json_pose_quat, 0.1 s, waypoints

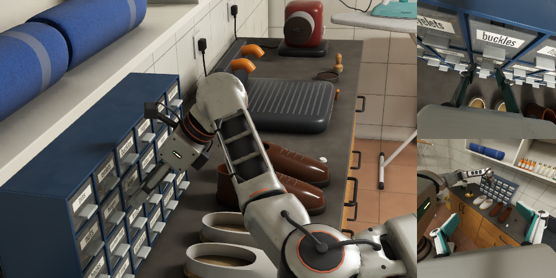R 394 -114 429, 19 95 -26, 90 -6 43, 144. L 638 702 179, 45 45 -77, 71 -71 0, 53. Camera -244 1010 749, 79 -41 -45, -49 -87 -6
{"right": {"position": [0.394, -0.114, 0.429], "rotation": [0.270, -0.482, -0.629, -0.547], "gripper": 0.144}, "left": {"position": [0.638, 0.702, 0.179], "rotation": [0.131, -0.869, -0.359, -0.315], "gripper": 0.053}}

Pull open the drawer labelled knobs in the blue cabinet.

{"left": {"position": [0.638, 0.701, 0.179], "rotation": [0.129, -0.870, -0.356, -0.316], "gripper": 0.026}}
